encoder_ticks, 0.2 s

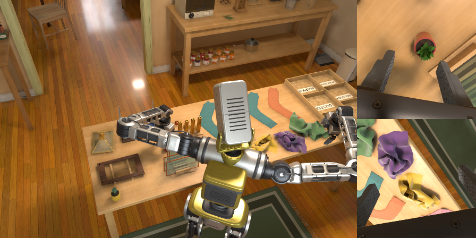R joints 141 76 -124 94 -78 88 -88, 445 -428 321, 28 8 -96, -92 -24 -29, 110. L joints 55 99 -71 122 85 -73 8, 293 419 113, 1 0 -100, -30 -95 0, 58. Torso joints 488. Base. Camera -851 -37 1449, 68 22 -69, 34 -94 3
3647,2911,638,3122,1166,3044,1045,110,2671,3170,1241,3441,3020,1212,2137,58,488,0,0,2048

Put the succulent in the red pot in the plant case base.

3648,2911,638,3123,1166,3044,1045,110,2654,3148,1229,3453,2995,1222,2146,58,489,0,0,2048
